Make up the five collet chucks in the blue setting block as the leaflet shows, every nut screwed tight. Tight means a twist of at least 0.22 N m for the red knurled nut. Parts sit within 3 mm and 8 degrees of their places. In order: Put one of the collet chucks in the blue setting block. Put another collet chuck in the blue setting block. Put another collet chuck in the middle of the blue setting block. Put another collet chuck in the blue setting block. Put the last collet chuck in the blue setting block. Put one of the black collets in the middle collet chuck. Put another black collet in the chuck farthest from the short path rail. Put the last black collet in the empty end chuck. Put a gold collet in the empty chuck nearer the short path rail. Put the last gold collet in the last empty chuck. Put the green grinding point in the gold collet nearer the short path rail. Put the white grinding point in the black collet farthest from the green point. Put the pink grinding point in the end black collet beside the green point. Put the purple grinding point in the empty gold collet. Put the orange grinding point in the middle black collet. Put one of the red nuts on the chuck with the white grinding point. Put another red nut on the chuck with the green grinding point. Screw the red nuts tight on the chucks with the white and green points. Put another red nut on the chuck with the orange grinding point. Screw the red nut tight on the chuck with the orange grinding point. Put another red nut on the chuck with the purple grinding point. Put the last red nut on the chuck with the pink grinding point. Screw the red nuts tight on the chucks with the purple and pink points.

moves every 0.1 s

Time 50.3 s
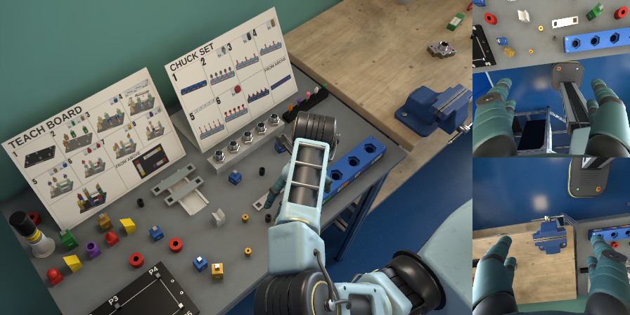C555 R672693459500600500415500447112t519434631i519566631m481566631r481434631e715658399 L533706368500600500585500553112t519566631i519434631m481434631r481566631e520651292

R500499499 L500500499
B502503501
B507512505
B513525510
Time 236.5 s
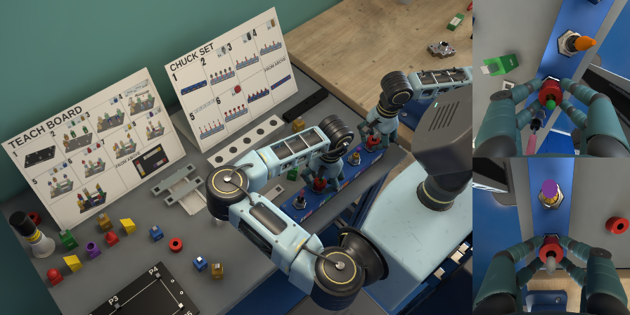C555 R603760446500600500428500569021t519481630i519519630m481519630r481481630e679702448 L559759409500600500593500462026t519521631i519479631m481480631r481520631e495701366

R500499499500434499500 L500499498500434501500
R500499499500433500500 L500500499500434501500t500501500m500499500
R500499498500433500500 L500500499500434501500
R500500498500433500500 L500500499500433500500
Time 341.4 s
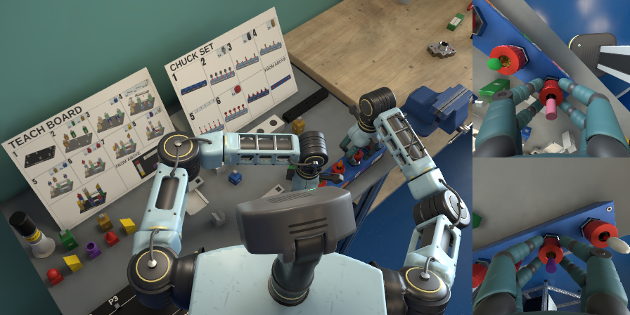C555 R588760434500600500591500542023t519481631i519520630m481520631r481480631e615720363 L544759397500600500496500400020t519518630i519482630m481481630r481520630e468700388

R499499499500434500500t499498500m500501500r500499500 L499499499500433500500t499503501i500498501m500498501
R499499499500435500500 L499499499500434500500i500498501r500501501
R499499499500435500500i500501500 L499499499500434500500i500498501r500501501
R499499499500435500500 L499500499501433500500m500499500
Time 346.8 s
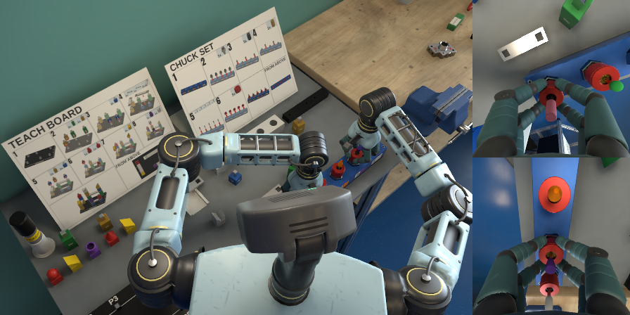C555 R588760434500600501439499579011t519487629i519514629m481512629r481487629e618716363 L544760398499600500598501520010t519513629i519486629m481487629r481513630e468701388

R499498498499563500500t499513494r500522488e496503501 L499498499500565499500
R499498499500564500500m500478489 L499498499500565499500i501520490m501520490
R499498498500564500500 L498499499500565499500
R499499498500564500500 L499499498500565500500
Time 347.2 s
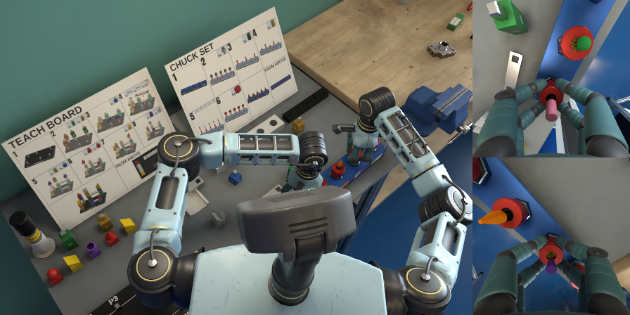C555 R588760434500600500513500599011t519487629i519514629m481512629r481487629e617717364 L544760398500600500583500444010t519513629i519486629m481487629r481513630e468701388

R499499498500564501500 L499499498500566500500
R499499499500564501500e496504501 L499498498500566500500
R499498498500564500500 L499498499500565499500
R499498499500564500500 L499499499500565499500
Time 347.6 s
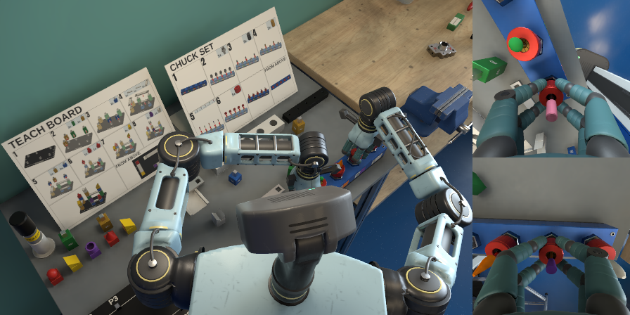C555 R588760434500600500580500560011t519487629i519514629m481512629r481487629e616719363 L544760397500600500516500401010t519513629i519486629m481487629r481513630e468700388

R498498499500564500500 L499499499500565500500
R498499499501564500500 L499499499500565500500
R499499498501564500500 L499498499500565500500
R499499499500564500500 L499498499500565500500
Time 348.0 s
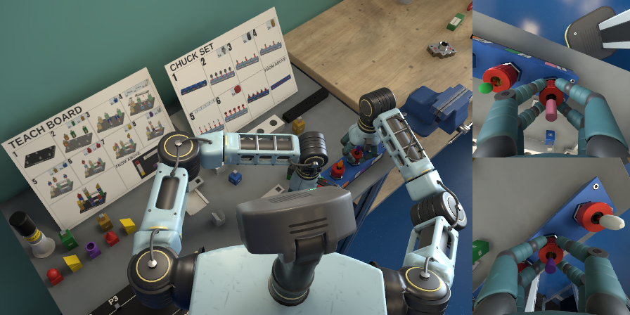C555 R588760434500600500599500485011t519487629i519514629m481512629r481487629e614723363 L544760398500600500440500420010t519513629i519486629m481487629r481513630e468700388

R499498499500564500500e494505501 L499499499500565500500
R499499499500560500500 L499499498500562500500t499489496i501520490m501520490r501479490
R499498499500542500500 L499499498500543500500i501520490m501520490r501479490
L499499499500522500500i501520490m501520490r501479490
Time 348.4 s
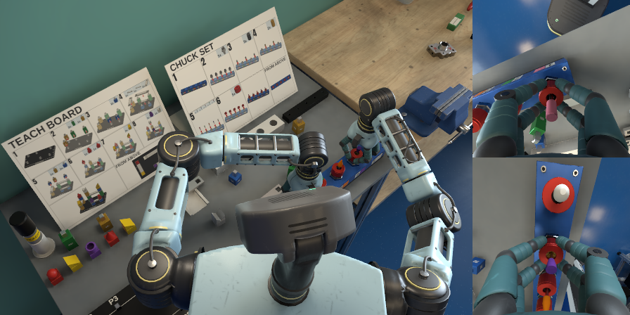C555 R588760434499600500570500429011t519487629i519514629m481512629r481487629e612725363 L544760397500600500404500473010t519513629i519486629m481487629r481513630e468700388

Ri501477488m501478488r501523488 Li501520490m501519490r501479489
Lt499494498i501512495m501512495r501487495
Lt499495498i502511495m502511495r502488495
Li502511495m502510495r502488495
Lt499495498i502511496m502510496r502488495
Rt499507497i501488495m501488495r501512495 L499499498500499500500t499497499i501506498m501505498r501494498
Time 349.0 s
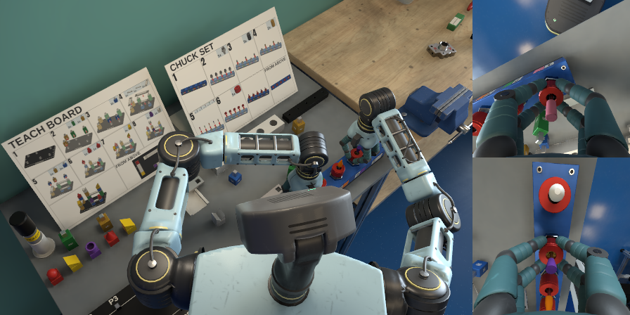C555 R588760434499600500569500428011t519487629i519514629m481512629r481487629e612725364 L544760398500600500403500476012t519514630i519486629m481486630r481514630e468700388

R500498499501498499500t500499500i500499500m500501500r500501500 L499499498500498500500t500499500i500501500m500501500r500499500
R500498499501485499500t500498500i500502500m500502500r500498500 L499499498500485500500t500502500i500498500m500498500r500502500
R500499499500464499500t500497500i500503500m500503500r500497500 L499499499500465500500t500504500i500496500m500497500r500504500
R499499499500447500500 L499499499500447500500
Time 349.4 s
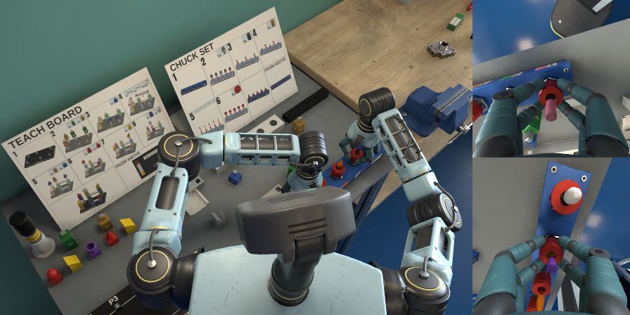C555 R588760434500600500585500448018t519484629i519518630m481515630r481484630e612724363 L544760397499600500412499452018t519517630i519483630m481483630r481517631e468700388

R500499499500438500500 L499499499500438500500
R500499499500435500500e506489501 L499499499501435500500
R500499499500434500500r500500499 L499500499501435500500i500501500
R499499499500435500500 L499500499501435500500r500501500
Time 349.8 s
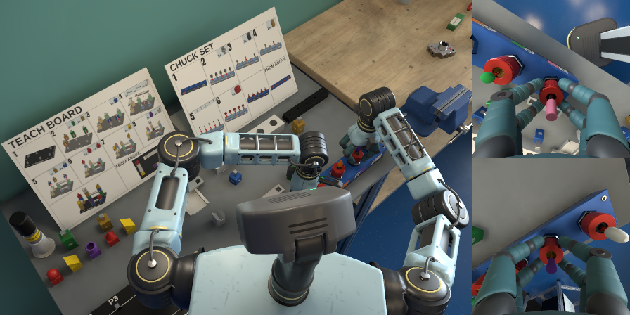C555 R588760434500600500597500525019t519483629i519518630m481517630r481483630e615721364 L544760397499600500473500404020t519518630i519482630m481482630r481518630e468700388

R499499499500435500500 L499500499500435500500t500502500i500499500m500498500r500502500
R499499499500435500500 L499499499500435499500t500502501i500498501
R499499499500434500500r500501500 L499499499500435499500m500498501
R499499499500434500500 L499499499500435500500t500502501i500498501m500498501r500502501
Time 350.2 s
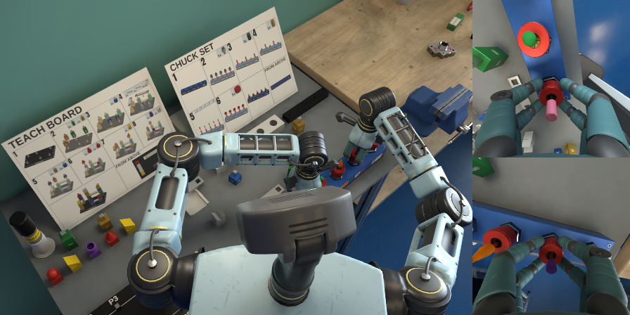C555 R588760434500600500549500587019t519483629i519518630m481517630r481483629e616719364 L544760397500600500551500414023t519520631i519480630m481480630r481520630e468701388

R499499499501435500500 L499499499500435500500
R499500499501435500500e503492501 L499499499500435500500
R499499499500435499500 L499499499501435500500i500499500m500499500r500501500
R499499499500434499500 L499500499500435501500
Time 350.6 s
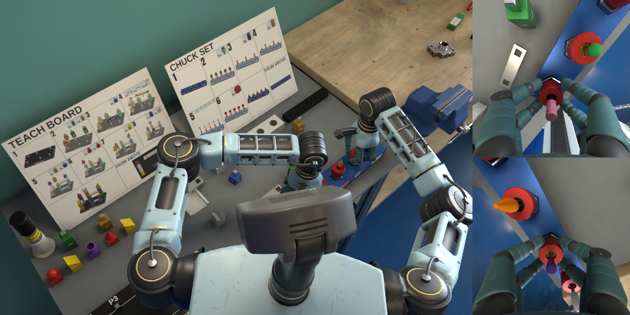C555 R588760434500600501471499596019t519483629i519518630m481517630r481483630e617716363 L544760397500600500597500477025t519521631i519479631m481479631r481521631e468701388

R499499498500435499500i500499500 L498500499500435500500
R499499499500435500500 L499500499500435500500
R499499498500435500500 L499499499500435500500
R499499499500434499500 L499499498500435500500
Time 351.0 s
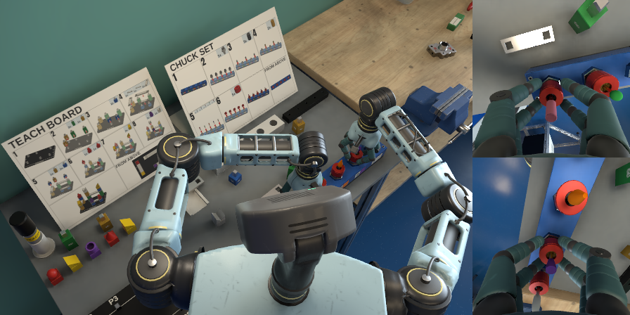C555 R588760434499600501411499545019t519483629i519518630m481517630r481483630e618715364 L544760398500600500584500554026t519521631i519479631m481479631r481522631e468701388

R499499499500434499500 L499499498500435500500
R499499499500434499500i500499499m500500499e501492501 L499500499500435501500
R499499498500435500500 L499500499500435501500
R500499498500435499500 L499499499500435500500
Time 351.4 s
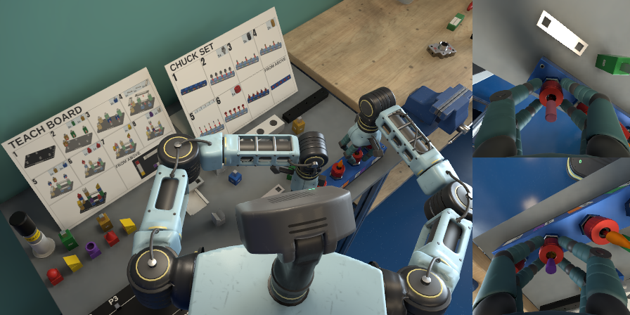C555 R588760434500600500406500466019t519483629i519518629m481517629r481483630e619713364 L544760397499600500519500598026t519521631i519479631m481479631r481522631e468702388

R499499499500435499500 L499499499500435500500
R499499499500435499500 L499499499500435500500
R499499499500434500500m500499500 L499500499500435500500
R500499498500434500500 L499500499500435500500
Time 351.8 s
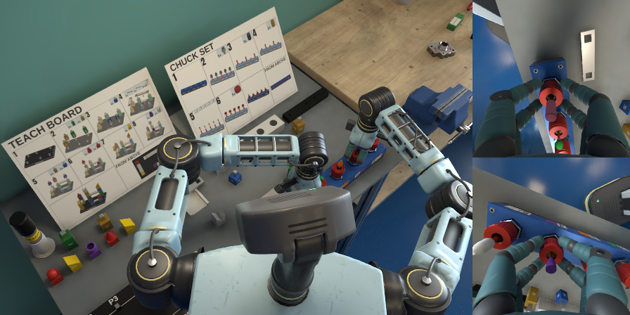C555 R588760434500600500460500408019t519483629i519518629m481517629r481483630e619712364 L544760397500600500442500582026t519521631i519479631m481479631r481522631e468703388

R500499499500435500500 L499500499500435500500
R499499499501447500500i500499500e501493501 L499499499500447500500
R499499499501468500500 L499499499500468500500
hold
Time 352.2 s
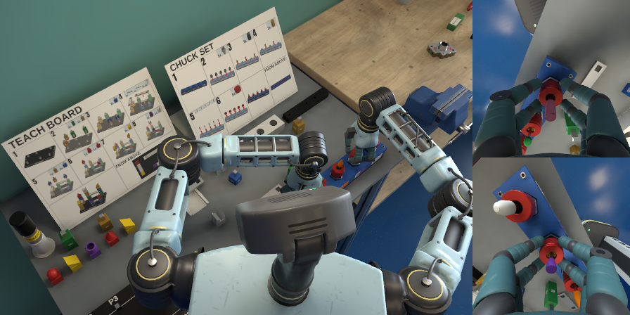C555 R588760434500600500516500401019t519483629i519518629m481517629r481483630e620710364 L544760397500600500407500537026t519521631i519479631m481479631r481522631e468703388

Rm500499501
hold
hold
R499499499500502500500t499501502i500499502m500503501r500497501 L499500499500502500500t499495500i500504500m500504500r500495500
R499499499500503500500 L499500499500503500500
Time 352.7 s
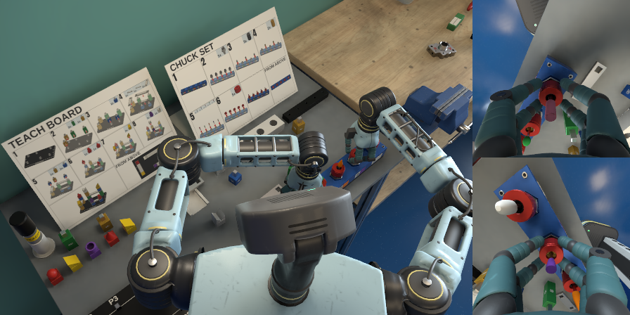C555 R588760434499600500516501401018t519483630i519517630m481518631r481482630e620710364 L544760397500600500407500537022t519519631i519480631m481480631r481520631e468704388

R499499499500505500500t499502501i500498501 L499499499500505500500i500504500m500504500r500495500
R499499499500506499500t500499500i500501500m500499500r500500501 L499499499500506500500t500497500i500504500m500504500r500496500
R499499498500509499500t500508497i500487495m500485495r500514496 L499499499500509500500t500495498i500508497m500508497r500491497
R499499498500516500500t500513494i500479491m500477491r500522491 L499499499500515499500t500483492i500524488m500525488r500475487
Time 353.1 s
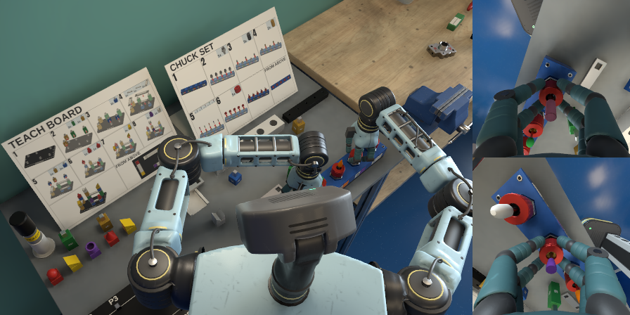C555 R588760434500600500507500400013t519485630i519514630m481516630r481484630e620710364 L544760397499600500411500546014t518515631i519484630m481484630r481515631e468703388

R499499499500533500500 L499499499500530499500t500475486i500536477m500537477r500463476
R499499499500550500500t500513494i500480490m500478489r500522489 L499499499500545500500
R499499499500562500500t500515493i500477487m500475486r500525487 L499498499501555500500i500532480
R499499499500567501500t500517491i500473484m500471483r500528484 L499498498501558500500t499482491i500530481m500532480r500467479
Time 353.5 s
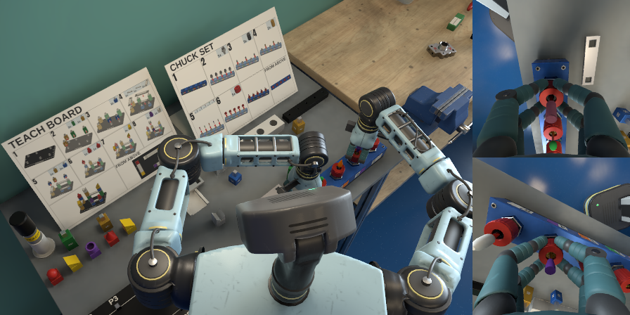C555 R588760434500600500449500414008t519488629i519512629m481514629r481486630e619711364 L544760397500600500447500585005t520510628i519488629m481487630r481514630e468703388

R499499499500568500500t499519490i500470481m500468480r500531481 L498498499500559500500t499483491i500529482m500530481r500468480
R499499499500568500500t499520489i500467478m500465477r500534477 L498499499500559500500t498485492i500528483m500529482r500469481
R499499499500567500500t499521488i500465476m500464475r500536475 L499499499500559500500i500526485m500528484r500470483
R500498499500567500500e498501501 L499499499500558500500t498486493m500527484r500471483
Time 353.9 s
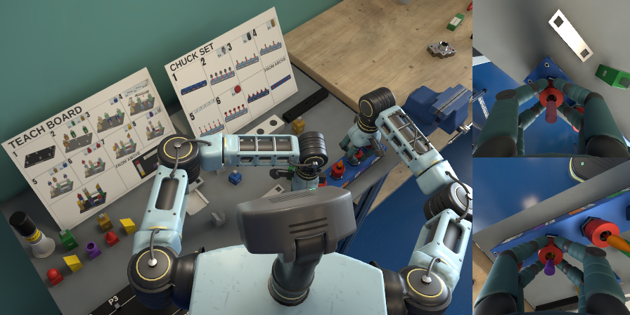C555 R588760434500600500402500480006t520489628i519511629m481512629r481486629e619713364 L544760397500600500518500598005t520510628i519488629m481487630r481514630e468702388

R500498499500567500500i500466476 L499499499500558500500i500525486m500526485r500472484
R500498499500568500500 L499499499500559500500t498487493
R500499499500568500500 L499499499500559500500
R500499499500565500500 L499498498501557500500
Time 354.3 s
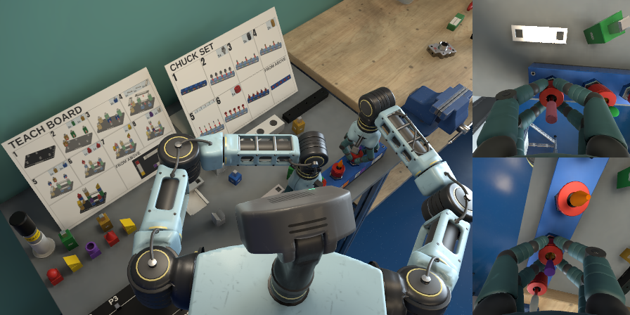C555 R588760434500600500419500559006t520489628i519511629m481512629r481486629e618714364 L544760398499600500578501562006t520510628i519488629m481487630r481514630e468702388

R500498499500553500500 L499498498501547499500
R500498498501539500500 L499498499500536499500
R500498498501529500500 L499499499500529500500
R499498498500525500500 L499499499500526500500
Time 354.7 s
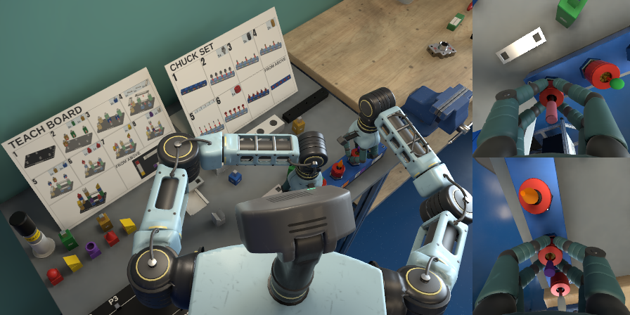C555 R588760434500600501457499590003t521492627i519510628m481512629r481486629e618716363 L544760398500600500598500521006t520510628i519488629m481487630r481514630e468702388

R499498498500524500500t498517490i500469478m500467477r500534477 L499499498500525500500
R499498498500524500500t498516492i500470480m500468479r500533479 L499499498500525500500
R499498498500524500500t498515492i500471481m500469480 L499498498500525500500
R499498498500524500500r500532480e498498502 L499498498501526500500
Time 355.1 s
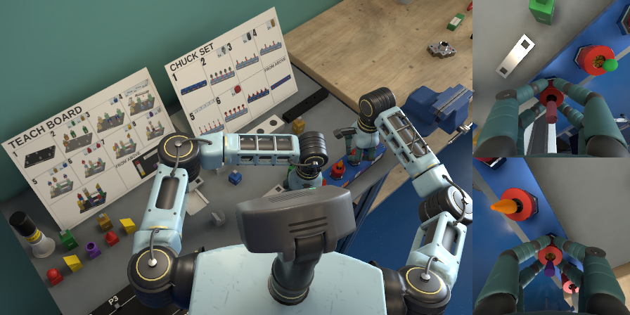C555 R588760434500600500486500599003t521492627i519510628m481512629r481486630e617717363 L544760398499600500600501490006t520510628i519488629m481487630r481514630e468701388

R499498498500524500500t498514492i500472482m500470481r500531481 L499498498500526500500
R499498498500524500500t498514493i500473483m500471482r500530482 L499498498500526499500
R499498498500525500500 L499498498500525499500
R499498498500524500500t498513493i500474484m500472483 L499498498500524499500
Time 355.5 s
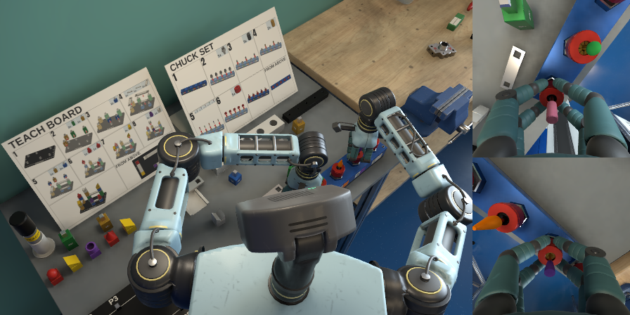C555 R588760434500600500516500599003t521491627i519510628m481512629r481485630e617717363 L544760398500600500592500460005t520509628i519488629m481488629r481514630e468701388

R499498498500519500500r500529483 L499498498500520500500
R499498498500513500500 L499498498500515500500
R499499498500500500500 L499499498500500500500
hold
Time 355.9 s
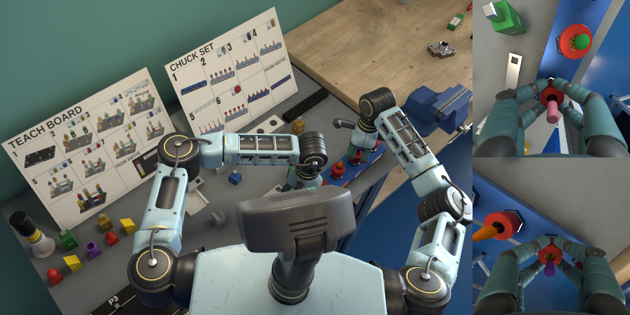C555 R588760434499600500527500596003t521491627i519510628m481512629r481485630e617718363 L544760398500600500587500450005t521509628i519488629m481489629r481514630e468701388

hold
hold
hold
R499499498500501500500 Lt498488494i500524487m500523486r500473485
R499499498500508500500 Li500523487m500523487
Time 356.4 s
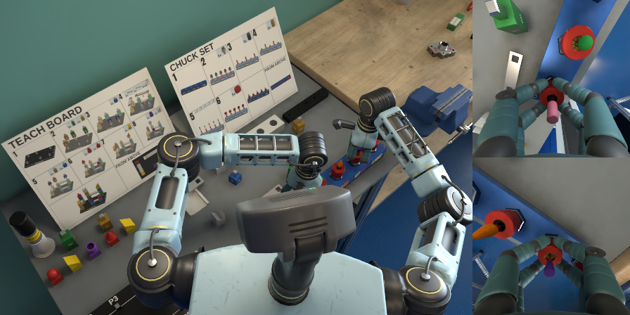C555 R588760434500600500526500597003t521491627i519510628m481512629r481485630e617718364 L544760398500600500588500452005t521509628i519488629m481489629r481514630e468701388

R499499498500517500500 Lr500474486
R499499498500523500500 Li500523488m500522487
R499499498500525500500 Lt497489495
R499499498500525500500
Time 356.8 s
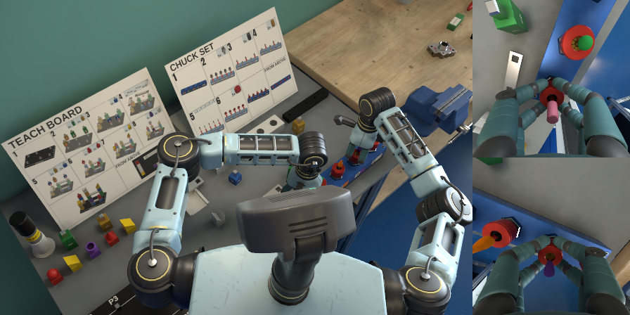C555 R588760434500600500548500588003t521491627i519510628m481512629r481485630e616719364 L544760398500600500588500452005t521509628i519488629m481489629r481514630e468701388

R499499498500525500500
R499498498500525500500
R499498498500525500500
R499499498501525500500 Li500522489m500521489r500475487
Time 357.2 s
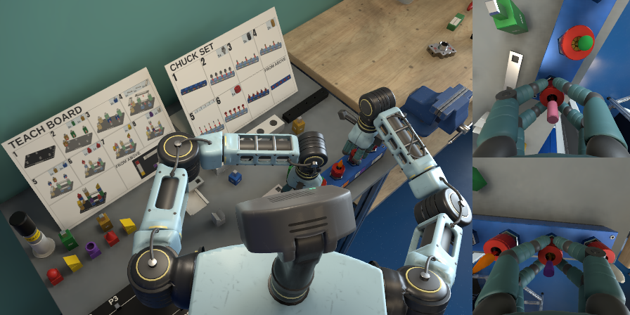C555 R588760434500600500573501569003t521491627i519510628m481512629r481485630e615720364 L544760398500600500588500452005t521509628i519488629m481489629r481514630e468701388

R499499498501525500500
R499498498500525500500
R499498499500524500500
R499498499500524500500e498498502 Lt498490495i500521489r500476487
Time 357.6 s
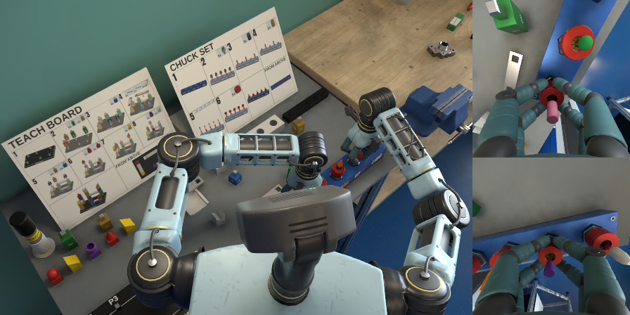C555 R588760434500600500590500543003t521491627i519510628m481512629r481485630e615721363 L544760398500600500588500452005t521509628i519488629m481488629r481514630e468701388

R499498499500525500500 Lm500520489
R499498498500525500500 Lr500476488
R499498498500525500500
R499498499501525500500
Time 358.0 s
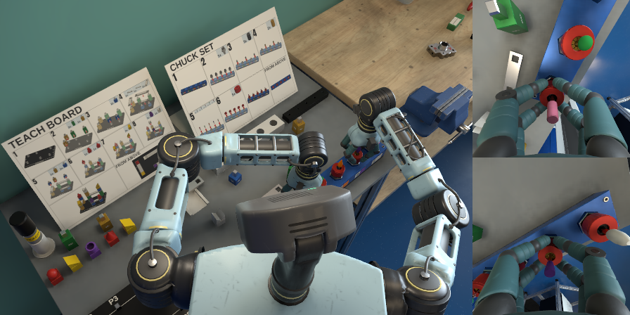C555 R588760434500600500599501514003t521491627i519510628m481512629r481485630e615721363 L544760398500600500588500452005t521509628i519488629m481488629r481514630e468701388

R499498499501525500500
R499498499500525500500
R499498499500525500500
R499498499500525500500
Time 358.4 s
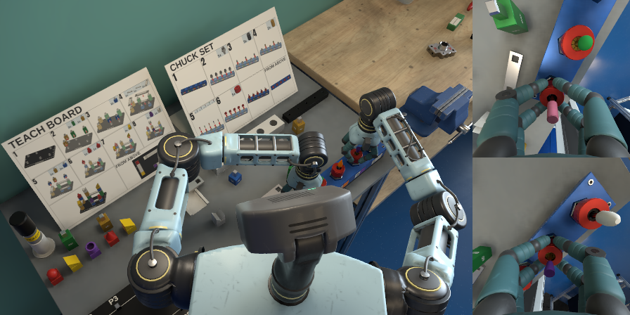C555 R588760434499600500598501482003t521491627i519510628m481512629r481485630e614722363 L544760398500600500588500452005t521509628i519488629m481488629r481514630e468701388

R499498499501524500500
R499498499501524500500
R499499499500525499500
R499499499500525499500
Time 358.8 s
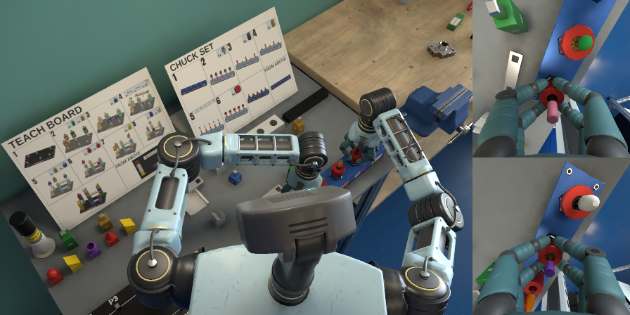C555 R588760434499600500589501454003t521491627i519510628m481512629r481485630e613724363 L544760397500600500588500452005t521509628i519488629m481488629r481514630e468701388

R499498499500525500500
R499498499501525500500
R499498499501523500500e498500501
R499498499501516500500
